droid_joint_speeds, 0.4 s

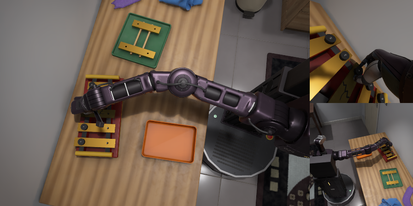R joints 16 102 -37 44 98 -49 18, 259 -782 85, -6 -3 -100, 42 -91 0, 17, tips 13 18 104, 13 60 105, 6 37 57, -8 34 51, -18 34 46. Torso joints 481. Base. Camera 315 -458 892, -23 -10 -97, -37 93 -1

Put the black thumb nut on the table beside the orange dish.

[-0.26, 0.31, -0.39, 0.59, -0.36, 0.16, 2.82, 0.78, 0.000, 0.000, 0.000, 0.000, 0.000, 0.000, -0.001, -0.001, 0.008, 0.000, 0.001, 0.006, 0.002, -0.003, 0.003, 0.000, 0.000, 0.000, 0.000]
